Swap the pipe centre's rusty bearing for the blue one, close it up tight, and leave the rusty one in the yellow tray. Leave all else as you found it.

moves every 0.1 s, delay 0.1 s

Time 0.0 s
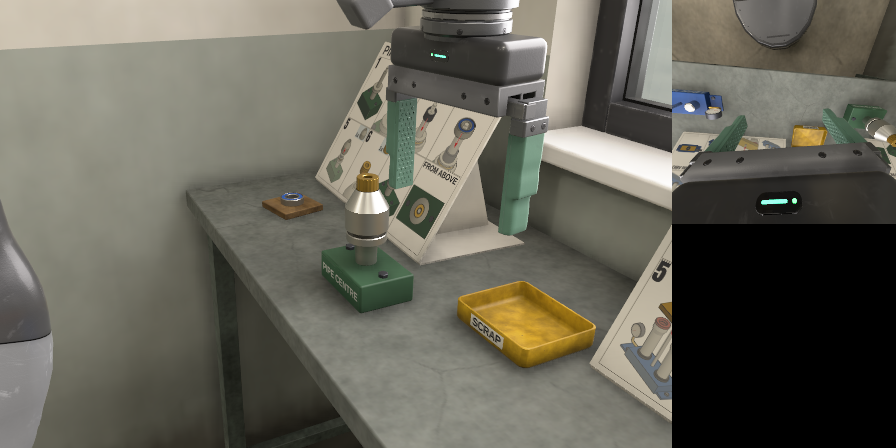C523 R521545366500600500442500582110e450462312

hold
B501504500
B504514500
R499500501 B508527500
B511540500
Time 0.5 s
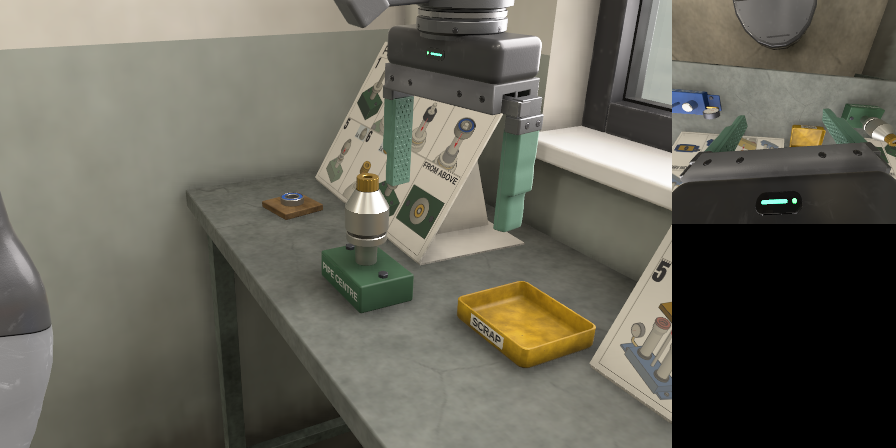C523 R520545369500600500442500582110e450462314

B513550500
B515556500
B517560500
B517560500
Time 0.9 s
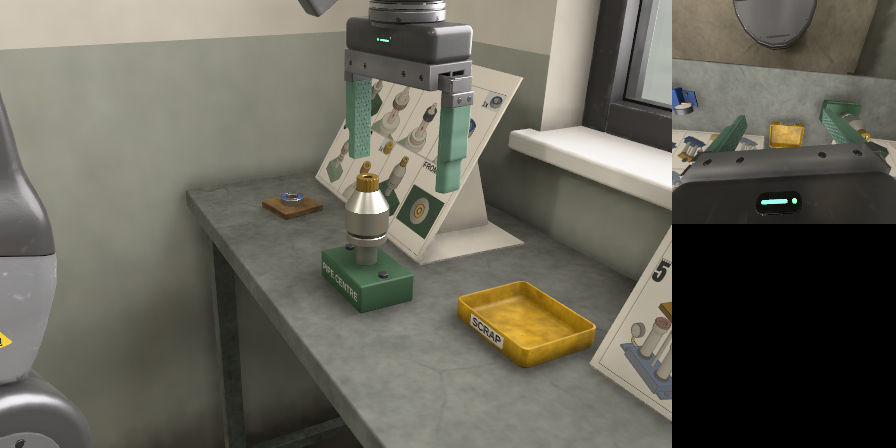C523 R511545394500600500442500582110e440462339

B516557500
B514551500
B511542500
B508530501
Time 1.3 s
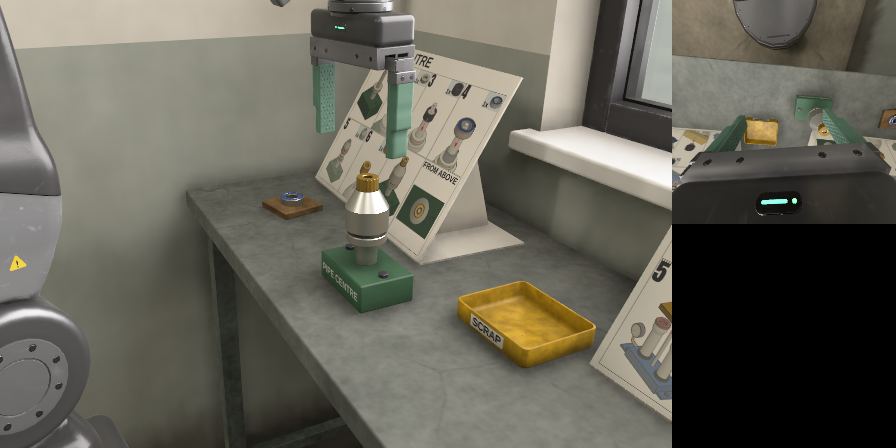C523 R503545416500600500442500582110e433462361

B505516501
hold
hold
hold
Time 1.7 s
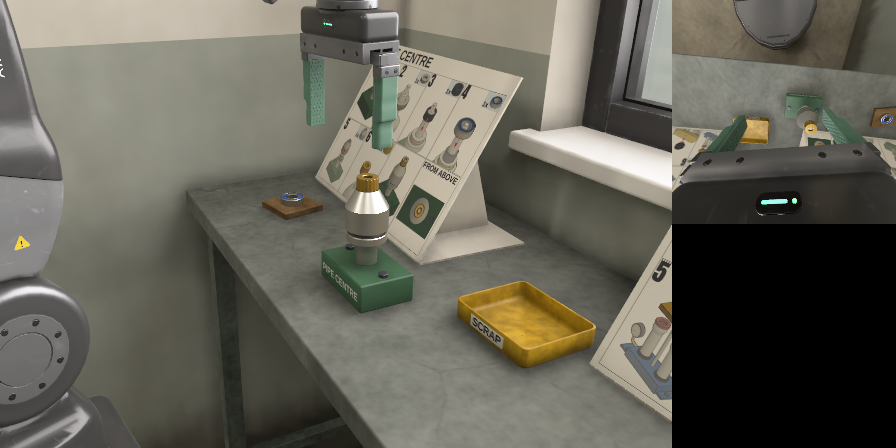C523 R502545420500600500442500581110e431462365

hold
hold
hold
hold
R500500501500503500460
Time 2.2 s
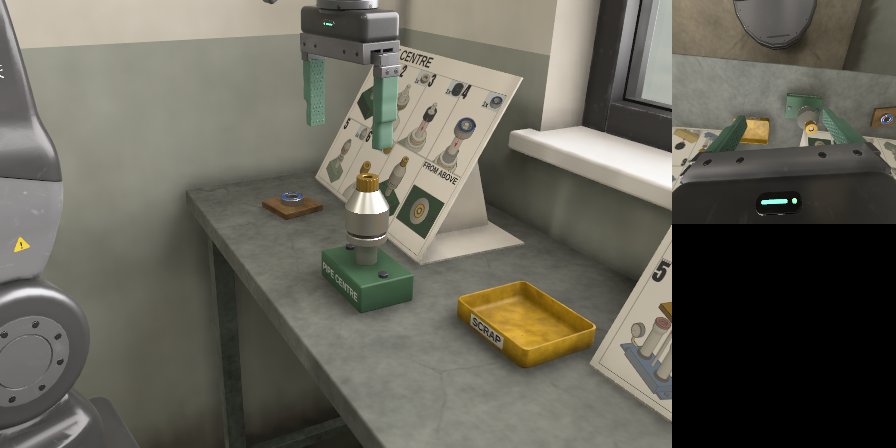C523 R502545420500600500442500581110e431462365

R501500503500506500460
R502500505500510500460
R502500507500513500460
R503501508500516500474
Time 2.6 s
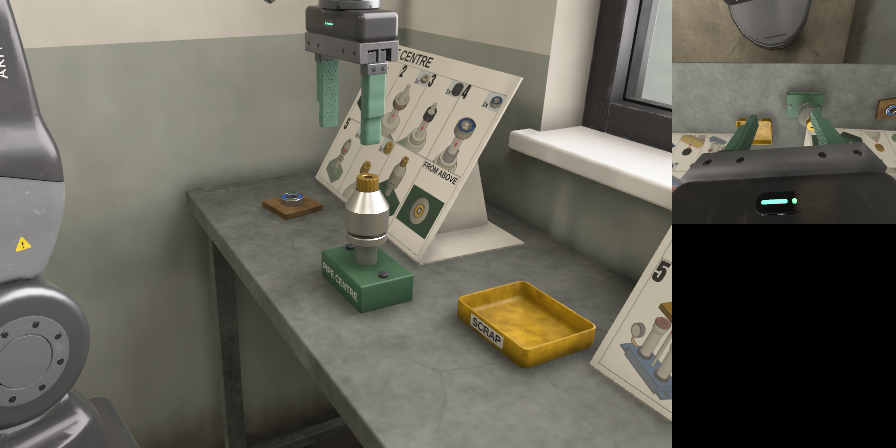C523 R502546421500600500451500587070e432463366

R503502509500518500500
R503502510500519500500
R502502510500519500500
R502502510500518500500
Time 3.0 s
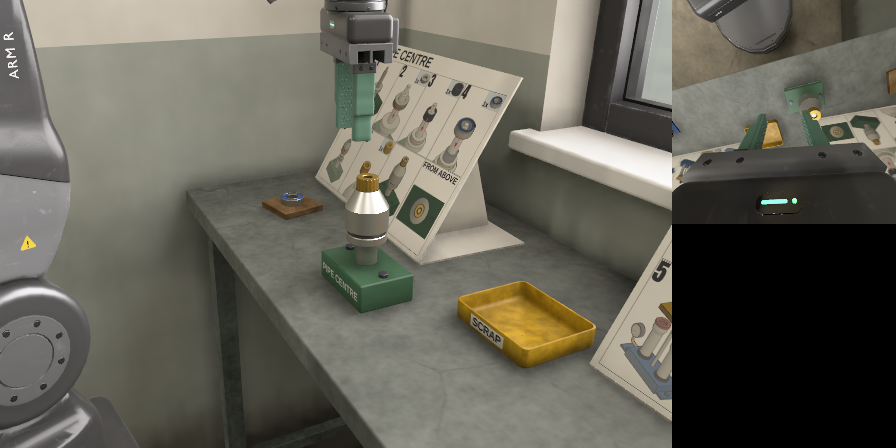C523 R504546426500600500479500598050e435463370

R502503509500518500500
R502503509501519500500
R502503509501519500500
R502502509500519499500
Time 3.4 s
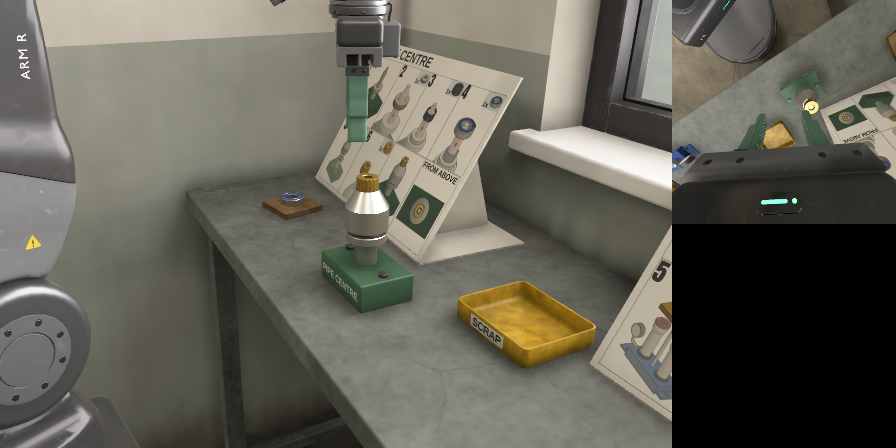C523 R505548430500600500504500600050e437463372

R502503509500519500500
R502503508500519500500
R503504507500519500500
R502504508500519500500
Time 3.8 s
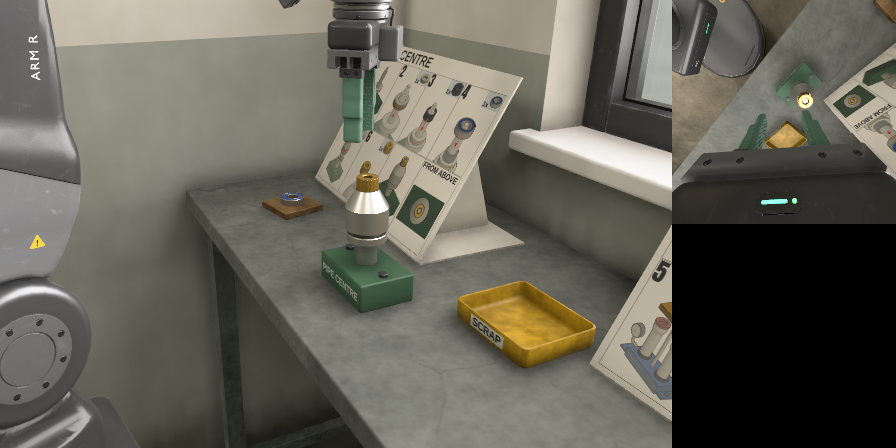C523 R506549434500600500531500595050e439464375

R502504508500519500500
R501503507500518500500
R501503505501518500500
R502504505501519499500
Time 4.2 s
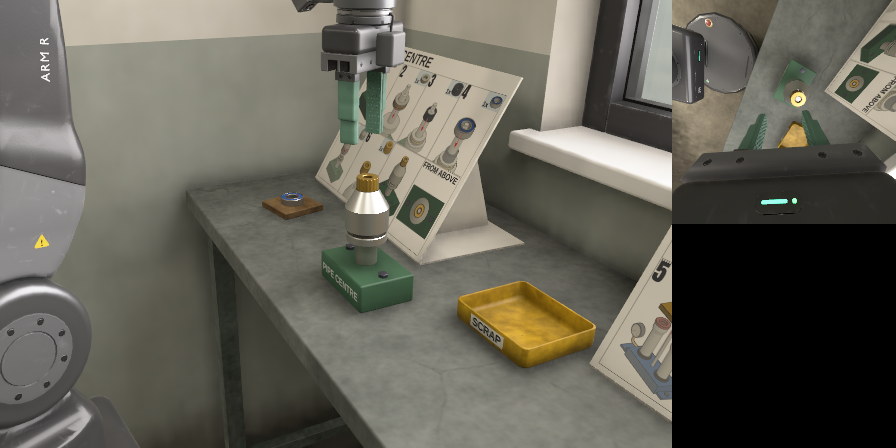C523 R507551437500600500559500581050e441465378

R502504505500519500500
R502504506500519500500
R501504505500519500500
R501504505500519500500
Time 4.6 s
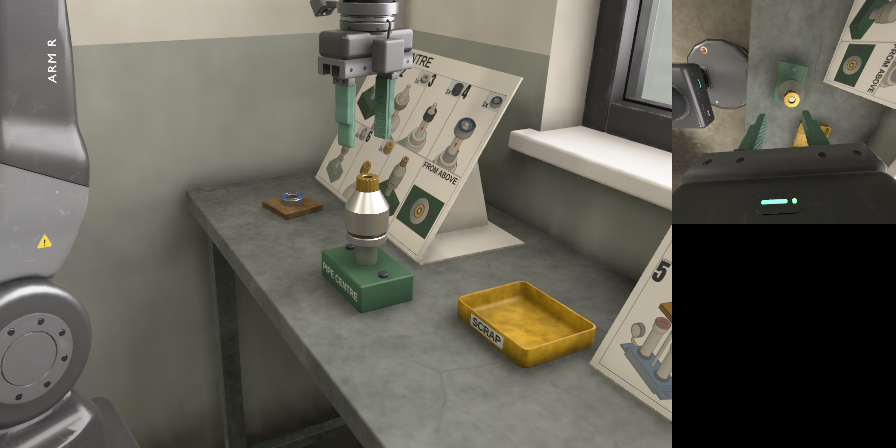C523 R508553439500600500577500563050e442465380

R501505504500518500500
R501505504500518500500
R501505503500519500500
R501505503500519499500
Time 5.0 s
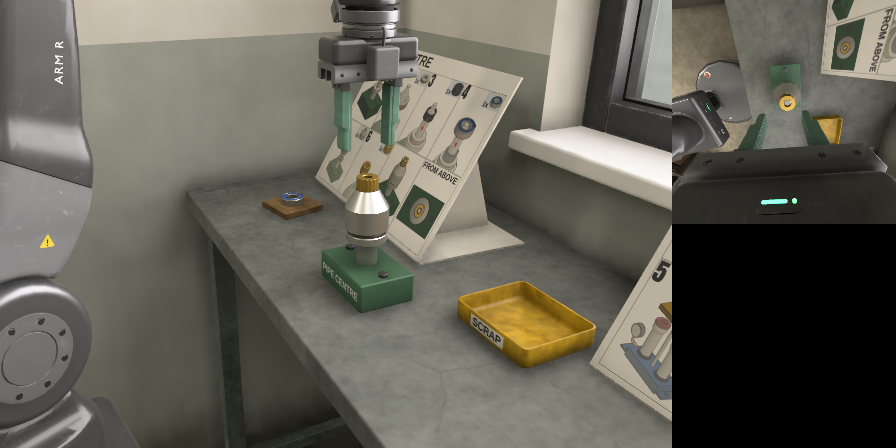C523 R509555441500600500592501540050e444466382

R501505502500519499500
R500504502501519500500
R500504502501519500500
R500505501500519500500
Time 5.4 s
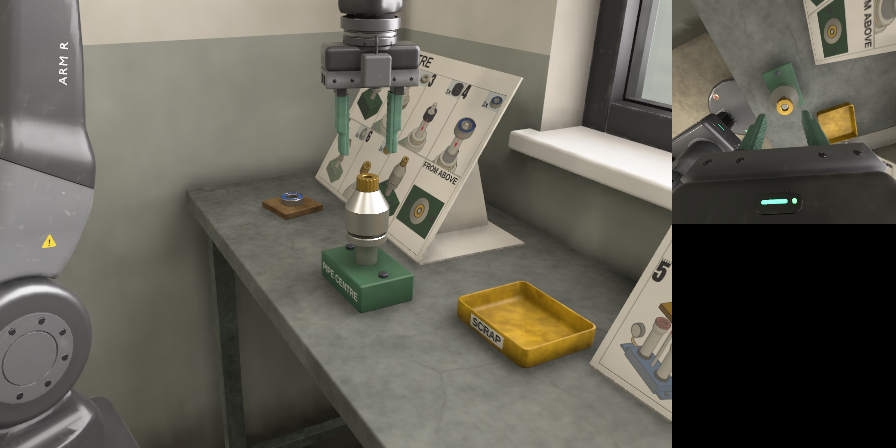C523 R509557443500600500599500512050e445466384

R499506500500519500500
R499506500500518500500
R500505500500518500500
R500505499500519500500
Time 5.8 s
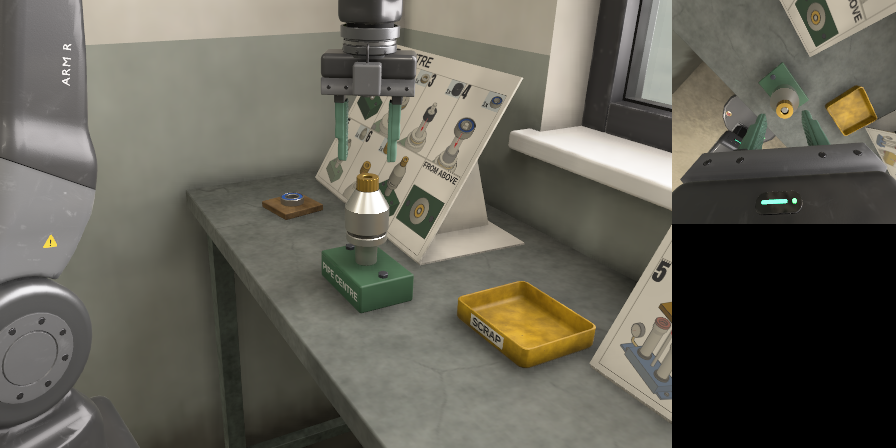C523 R509560443500600500598500481050e446467385

R499505499500519500500
R499504499500517500500
R499504499500514500500
R500503498500511500500
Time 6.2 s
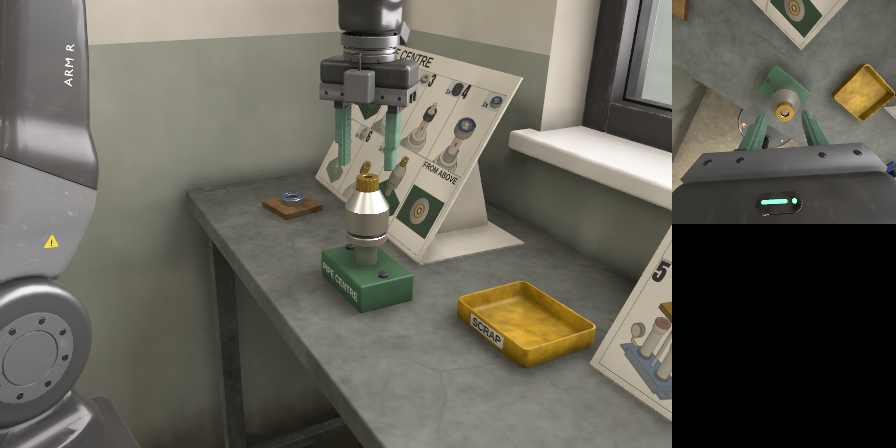C523 R509562443500600500591500459050e446467386

R500502498500507500500
R500501499501503500500
hold
R500499499500500500500
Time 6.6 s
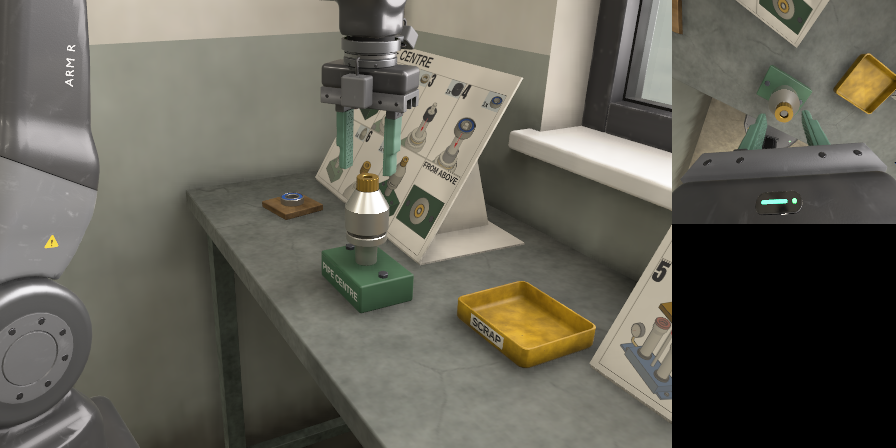C523 R509563443500600501587501451050e446467386

hold
R499500499500500500490
R499502500
R499504500500499499500
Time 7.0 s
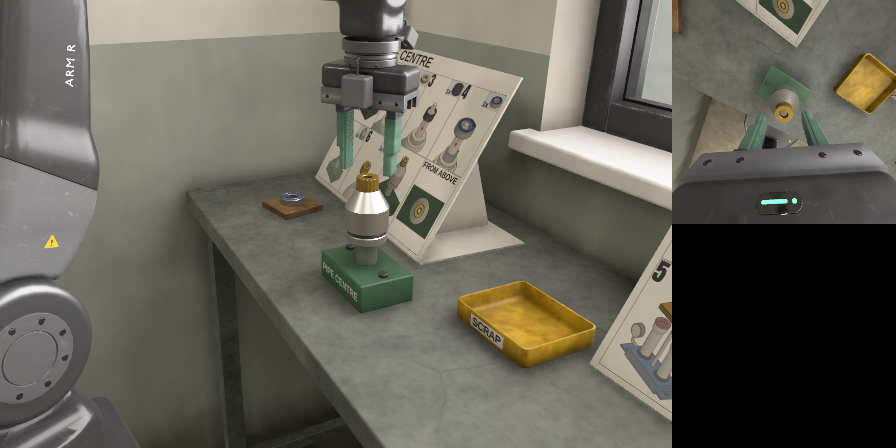C523 R509563443500600500587501451050e446467386

R499506500500497499500
R500507500500496500500
R501507500500497500500
R500507500500497500500
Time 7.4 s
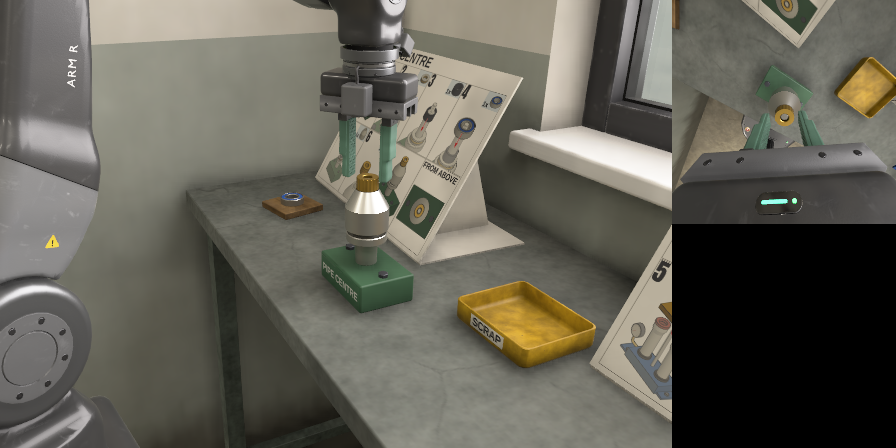C523 R509566443500600500589500455040e447467387

R499507500500497500500
R500505500500497500500
R500502500
hold
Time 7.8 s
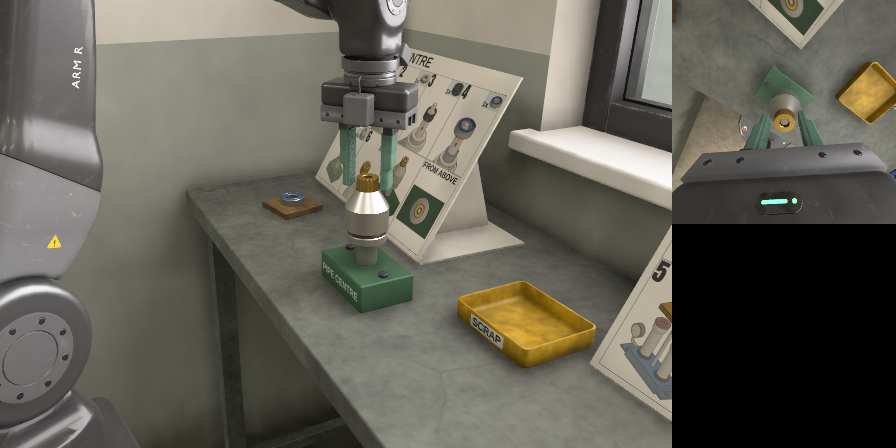C523 R509569443500600500591500459040e448468388

hold
hold
hold
R499499498
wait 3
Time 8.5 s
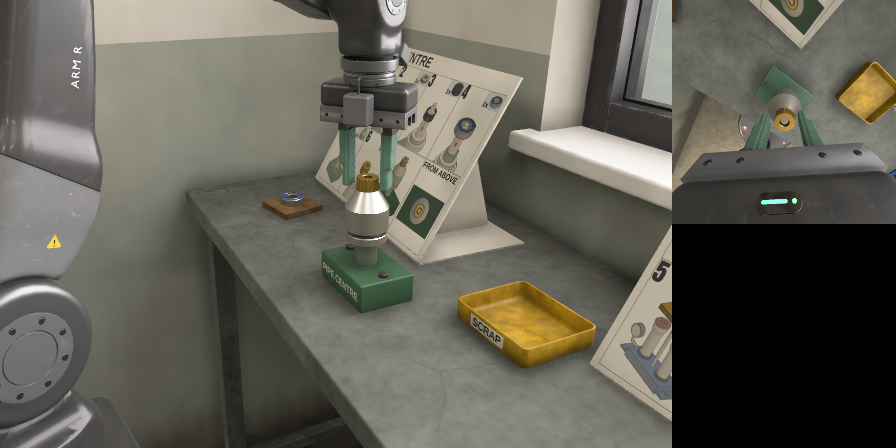C523 R509569443500600500591500459040e448468388

R500500499
R500500499500500500460
hold
hold
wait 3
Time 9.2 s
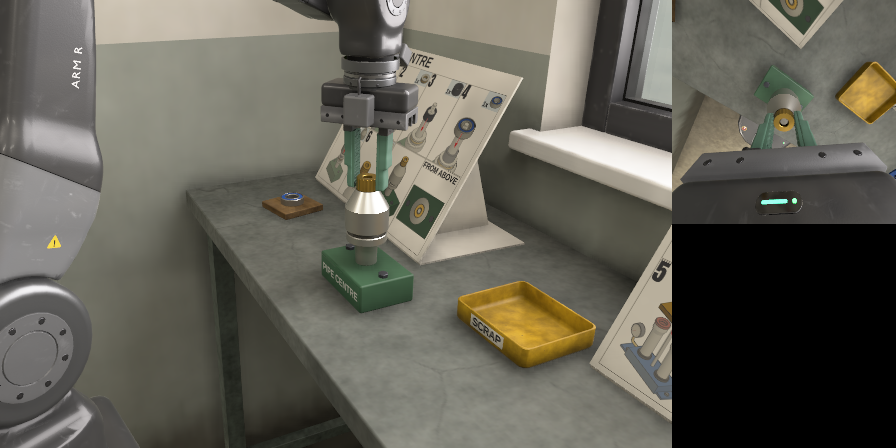C523 R509569443500600500591500459027e448468388

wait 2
R499499499500497500500
R499499499500493500500
R499499499500488500500
R500499499500482500500
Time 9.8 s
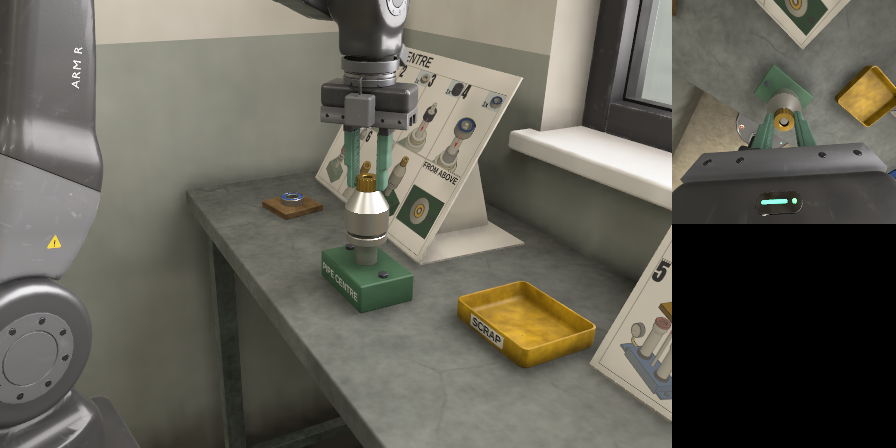C523 R509569443500600500593500464027e448468388

R500499500500475500500
R500499500500469500500
R500499500500463500500
R500499500500459500500
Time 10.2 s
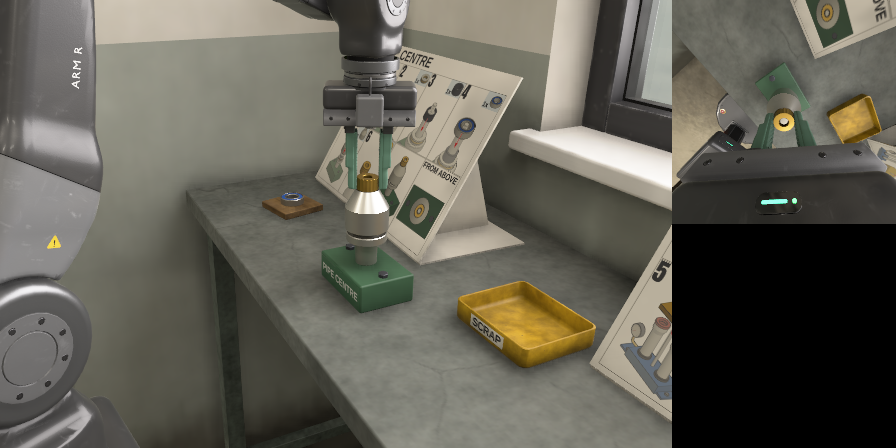C523 R509569443500600500600500502027e448468388

R500499500501458500500
R500499500501458500500
R500499500500458500500
R500499500500458500500
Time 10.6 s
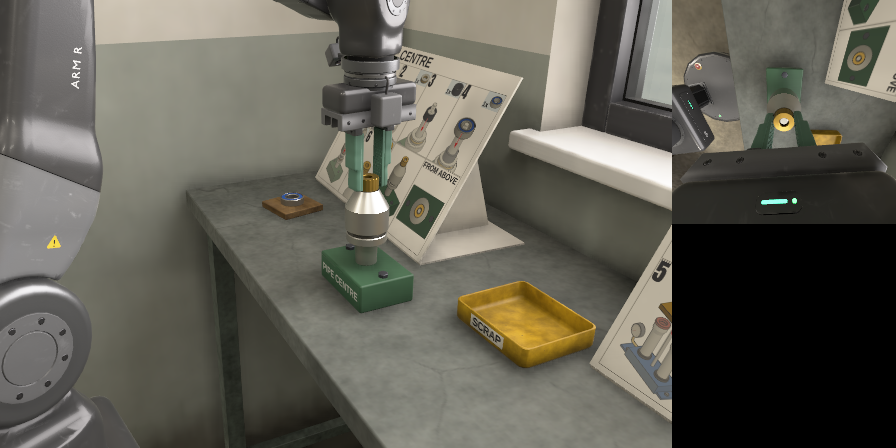C523 R509569443500600500580500560027e448468388

R500499500500458500500
R500499500500458500500
R500499500500458500500
R500499500500458500500
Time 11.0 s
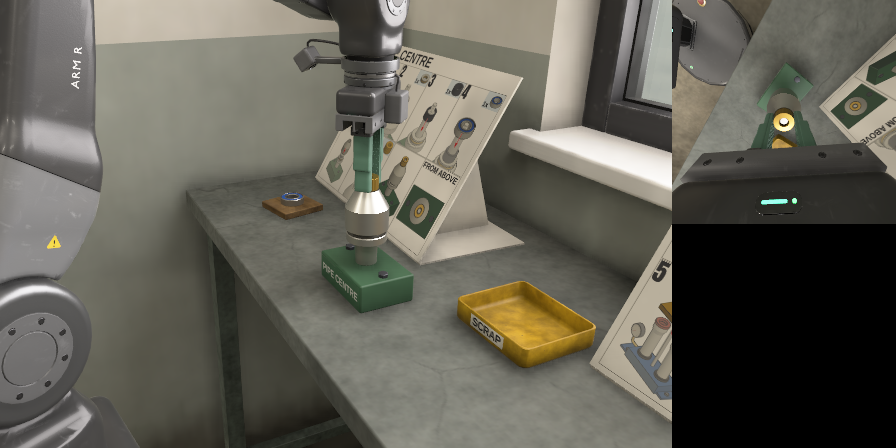C523 R509569443500600500531500595027e448468388

R499499500500457500500
R499499500500457500500
R499499500500458500500
R499499500500458500500
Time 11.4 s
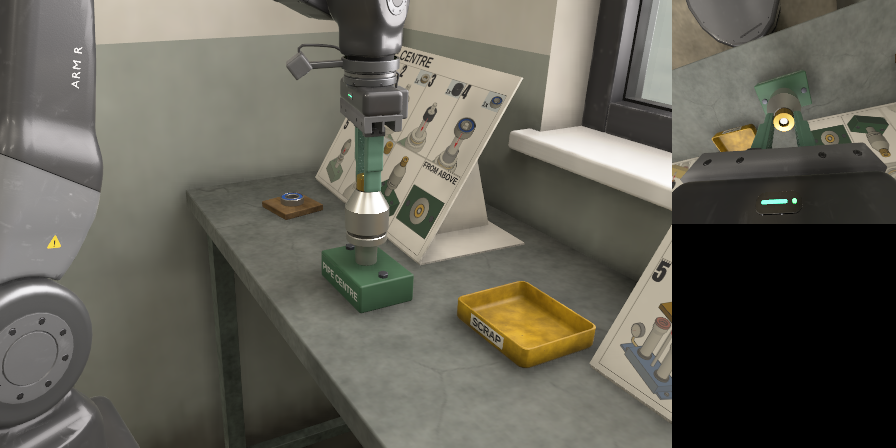C523 R509569443500600500469500595027e448468388

R499500499500458500500
R499500499500458500500
R499500499500458500500
R499500499500458500500
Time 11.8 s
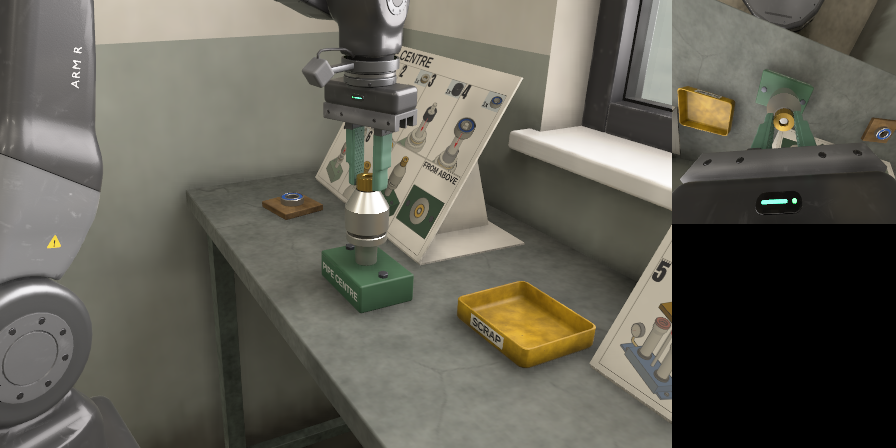C523 R509569443500600500419500559027e448468388

R499500499500458500500
R500500499500458500500
R500500499500458500500
R500500499500458500500
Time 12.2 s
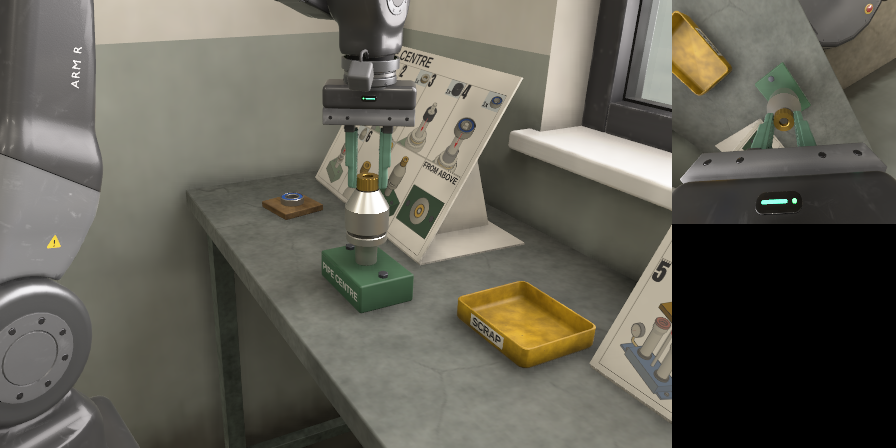C523 R509569443500600500400500501027e448468388

R500500499500458500500
R500500499500458500500
R500500499500458500500
R500500499500458500500
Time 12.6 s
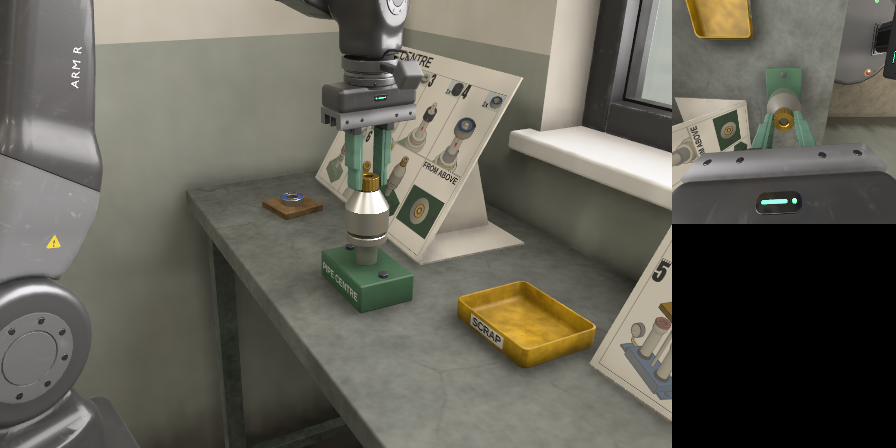C523 R509568443500600500418500443027e448468388

R500500499500458500500
R500500499500458500500
R500500499500458500500
R500500499500457500500
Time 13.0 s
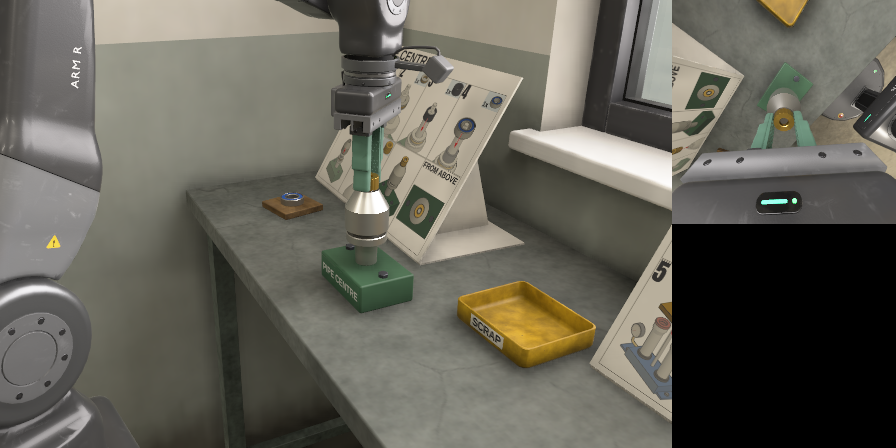C523 R509568443500600500466500406027e448468388

R500500499500457500500
R500500499500459500500
R500500500500462500500
R500500500500466500500
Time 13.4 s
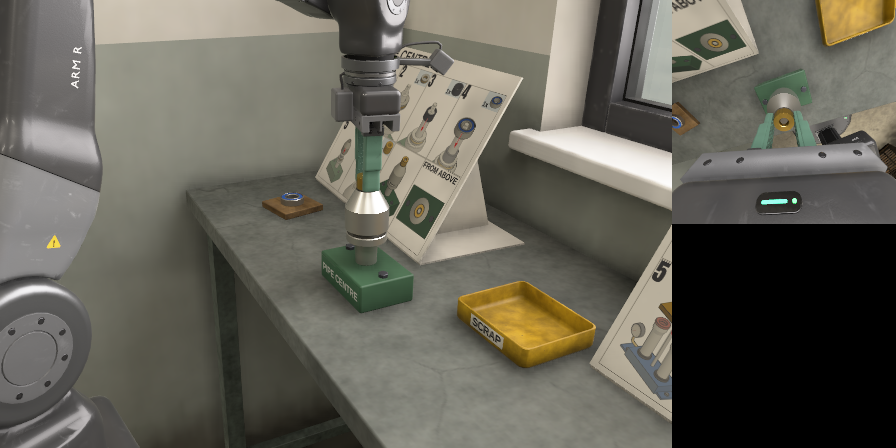C523 R509568443500600500526500404027e448468388

R500500500500472500500
R500500500500479500500
R500500500500486500500
R500500499500491500500
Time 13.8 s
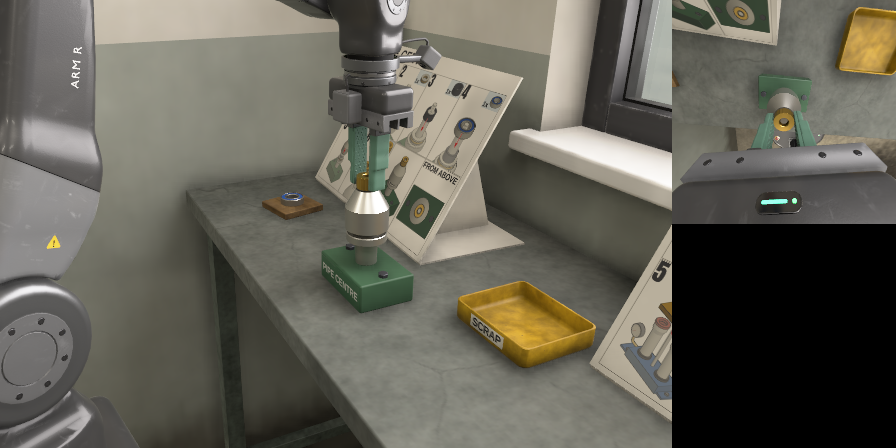C523 R509568443500600500562500421027e448468388

R500500499500495500500
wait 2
R500500500500500500515
R500500500500500500511
hold
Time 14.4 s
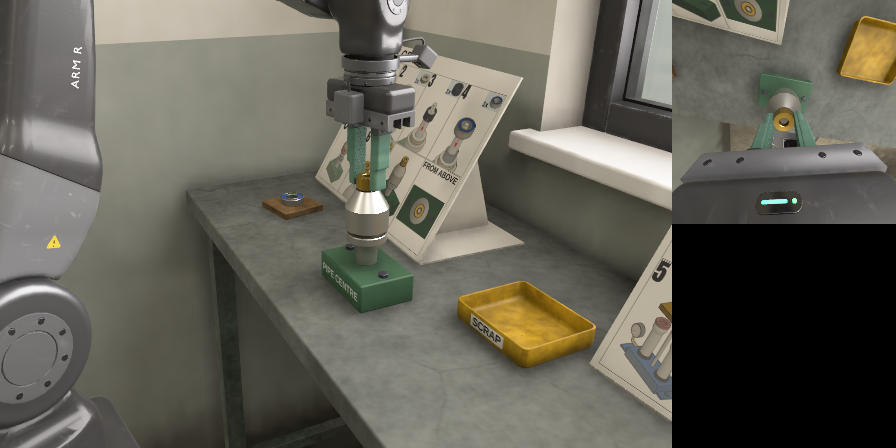C523 R509568443500600500565500424027e448468388

hold
hold
R500499499
R500499499500501500500
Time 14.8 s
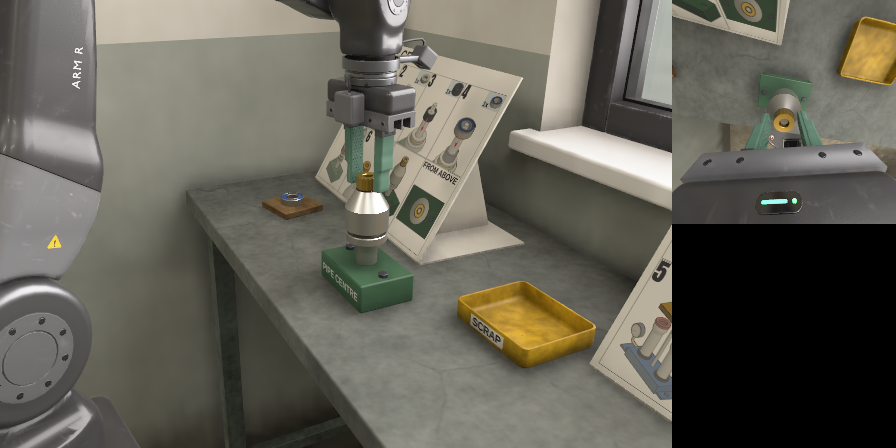C523 R509569443500600500565500424038e448468388

R500499499500503500500
R499499499500506499500
R499499499500512499500
R499500499500518500500
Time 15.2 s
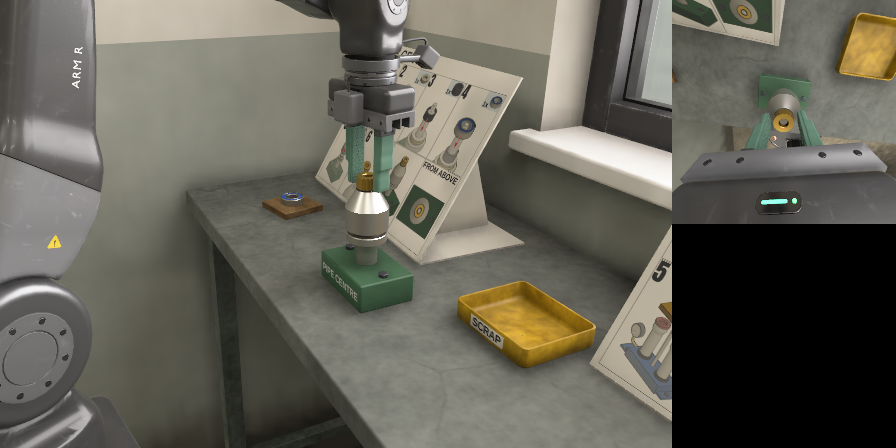C523 R509568443500600500560500420038e448468388

R500500499500524500500
R500499499500531500500
R499499500500540500500
R500499500501548500500
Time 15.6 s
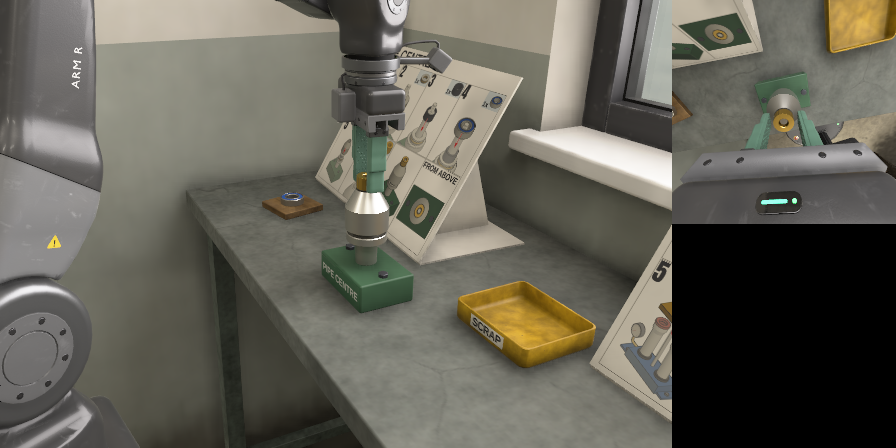C523 R509568443500600499524500403038e448468388

R500500499500551500500
R499499498500552500500
R499499499500552500500
R499499500500552500500
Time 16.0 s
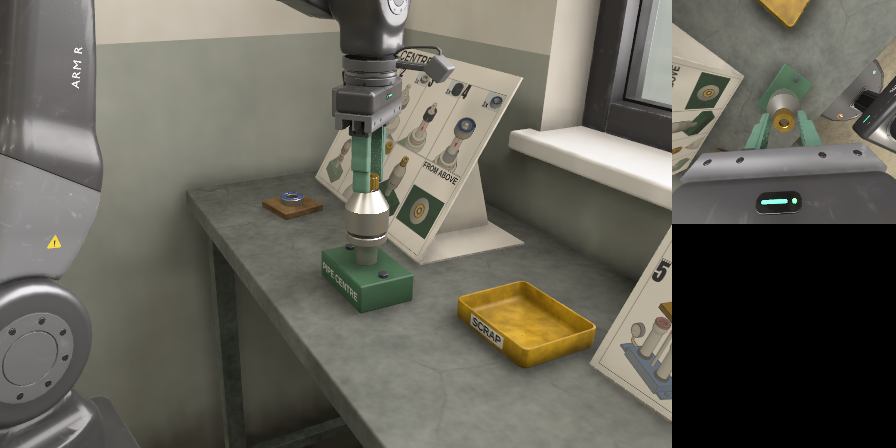C523 R509568443500600500451500413038e448468388

R499500500500552500500
R499500500500552500500
R500499499500551500500
R500499499500551500500
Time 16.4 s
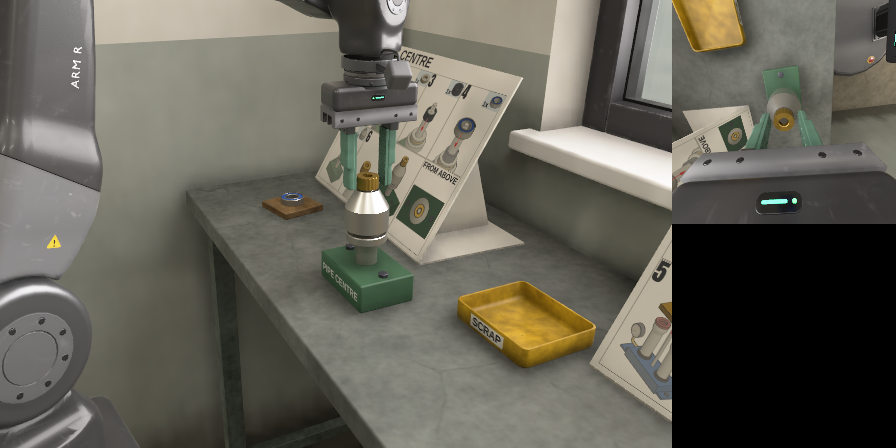C523 R509568443500600500402500480038e448468388

R500500499500552500500
R500500499500552500500
R500500499500552500500
R499500499500552500500
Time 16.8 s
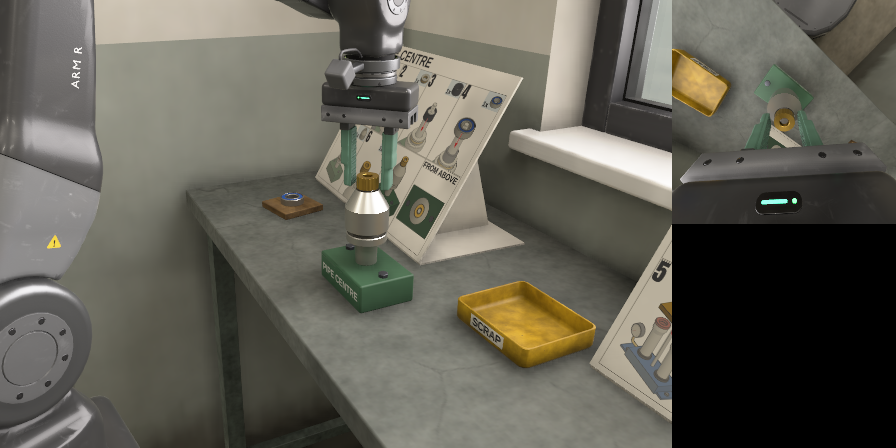C523 R509568443500600500411500545038e448468388

R499500500500552500500
R499499500500552500500
R500499499500552500500
R500499499500552500500
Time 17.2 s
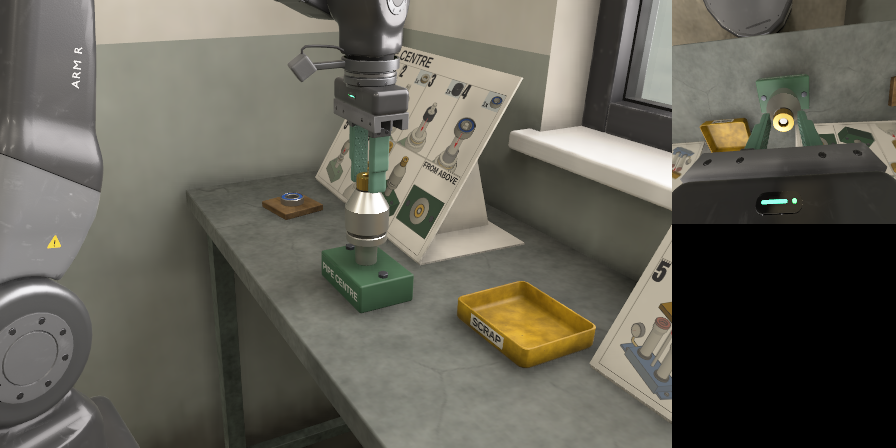C523 R509568443500600500467500594038e448468388

R500499499500552500500
R499499499500552500500
R499499499500552500500
R499499500500552500500
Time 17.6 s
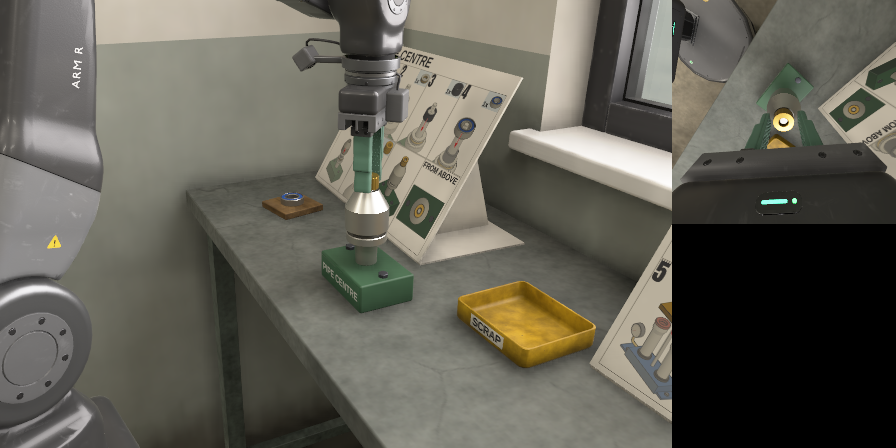C523 R509568443500600500542501591038e448468388

R500500500500551499500
R500500499500551499500
R499499499501552500500
R499499499501551500500
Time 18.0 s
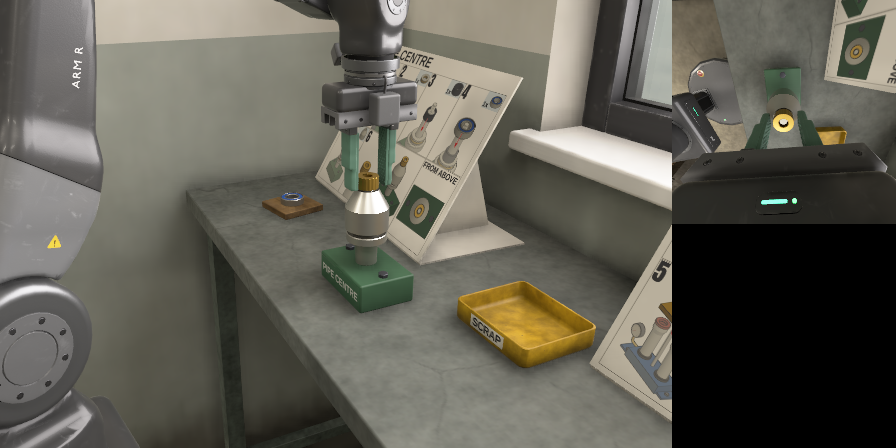C523 R509568443500600500593500537038e448468388

R500500499500544500500
R500500499500536500500
R499499499500528500500
R499499499500521500500
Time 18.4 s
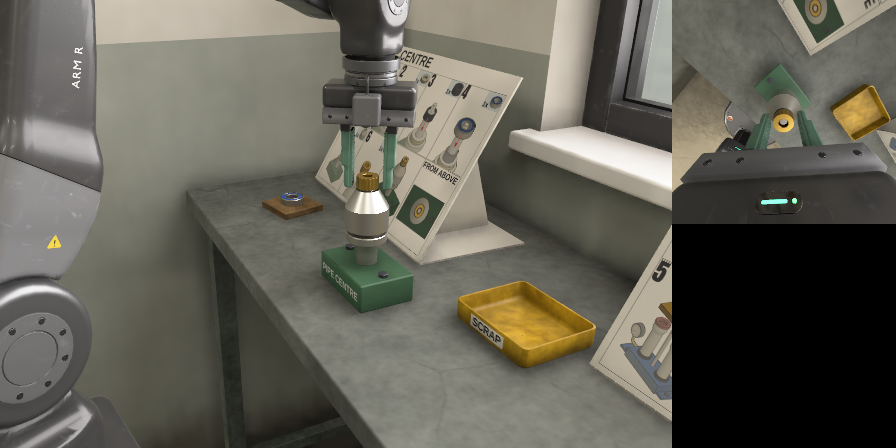C523 R510568443500600500597500477038e448468388

R499499499500514500500
R500500499500509500500
R500500499500505500500
hold
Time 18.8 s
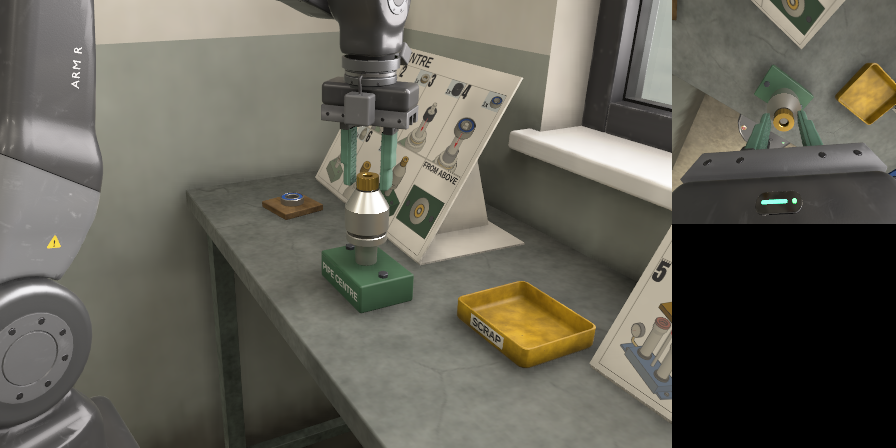C523 R509569443500600500591500458038e448468388

hold
R499499499500499499462
hold
R499499499500500500500
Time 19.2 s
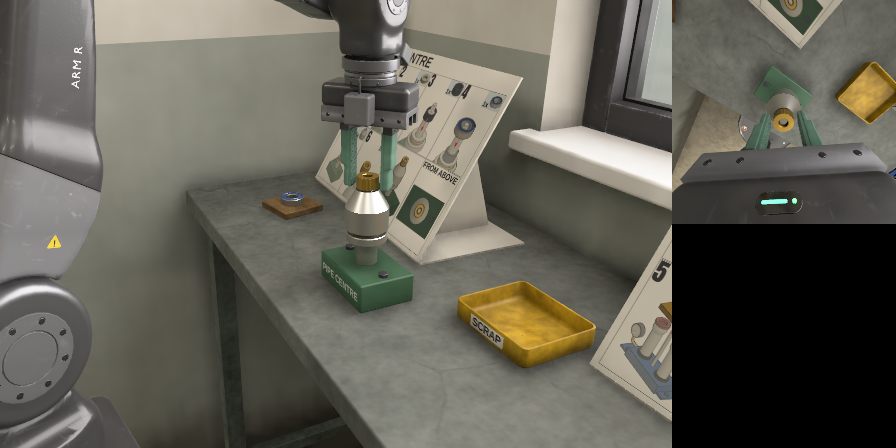C523 R509568443500600500591500459038e448468388

hold
hold
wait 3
R500499499500497500500
R500499499500493500500
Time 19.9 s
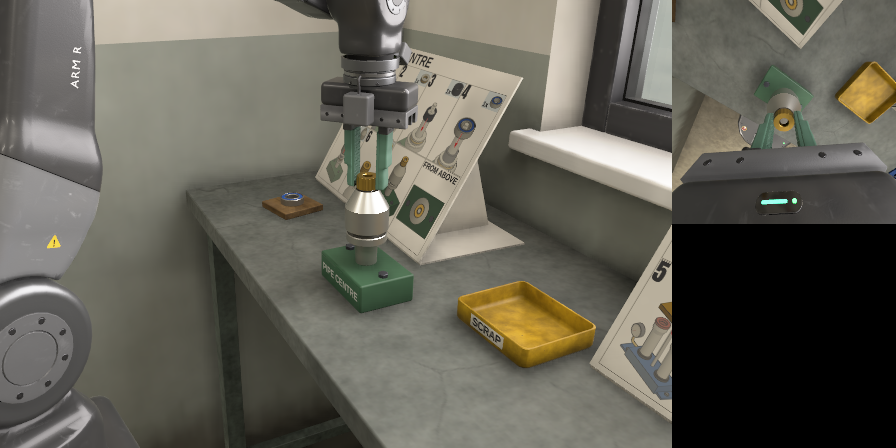C523 R509568443500600500591500459028e448468388

R500498500500488500500
R500498500500483500500
R500498500500476500500
R500498500500469500500
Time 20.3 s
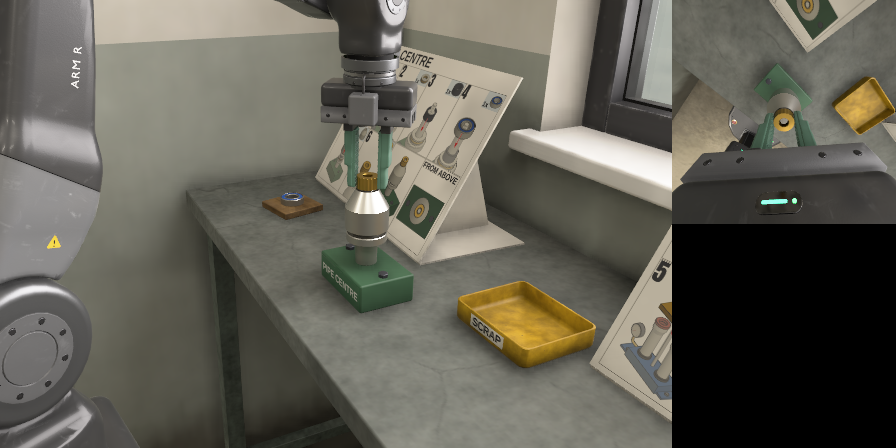C523 R509568443500600500598500478028e448468388

R500498500500462500500
R500498500500458500500
R500498499500456500500
R500498499500455500500
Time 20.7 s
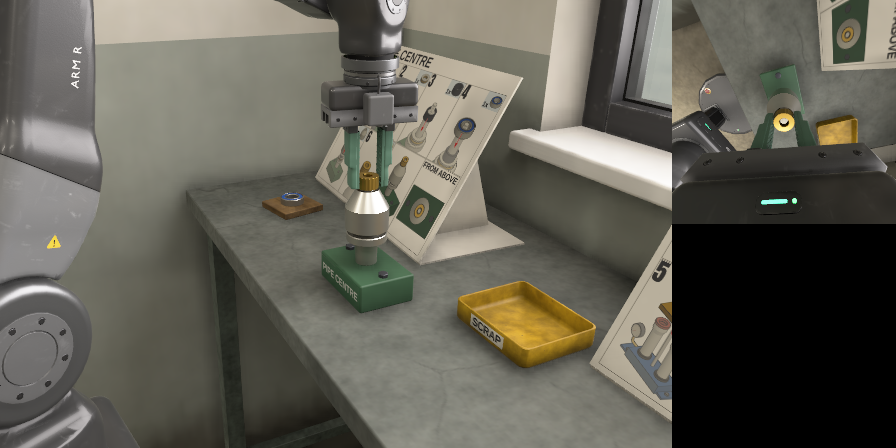C523 R509568443500600500594500534028e448468388

R500498499500454500500
R500498499500455500500
R500498499500455500500
R500499500500455500500
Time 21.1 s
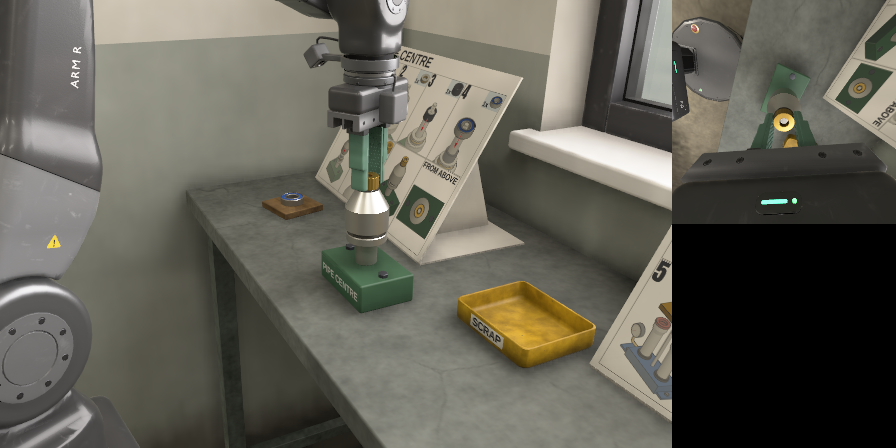C523 R509568443500600500546500589028e448468388

R500499499500455500500
R500499499500455500500
R500499499500455500500
R500499500500455500500
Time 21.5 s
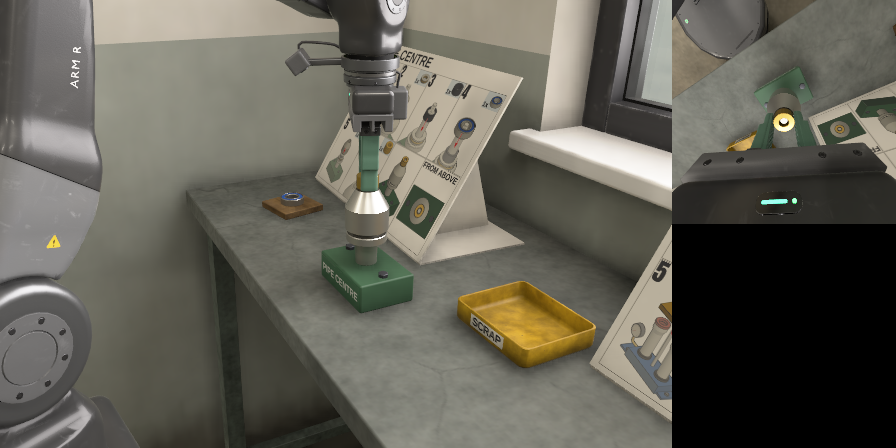C523 R509568443500600500489500599028e448468388

R500499499500455500500
R500499499500455500500
R500499499499455500500
R500499499500455500500
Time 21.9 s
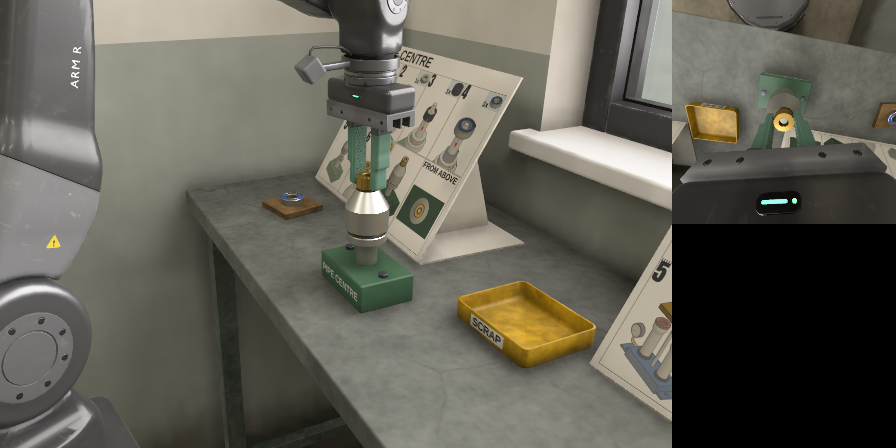C523 R509568443500600500425500566028e448468388

R500499499500455500500
R500499499500455500500
R500499499500455500500
R500499499500455500500
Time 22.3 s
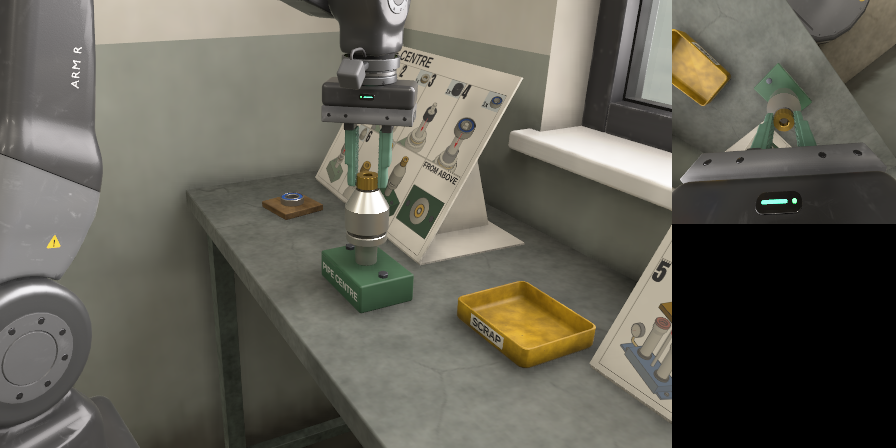C523 R509568443500600500401500514028e448468388

R500499499500455500500
R500500499500455500500
R500500499500455500500
R500500499500455500500
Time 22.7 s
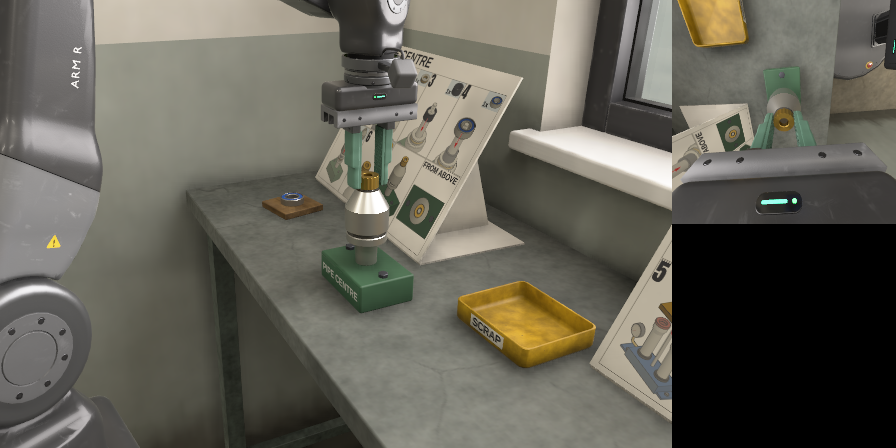C523 R509568443500600500418500443028e448468388

R500500499500455500500
R500500500500455500500
R500500500500455500500
R500500500500455500500
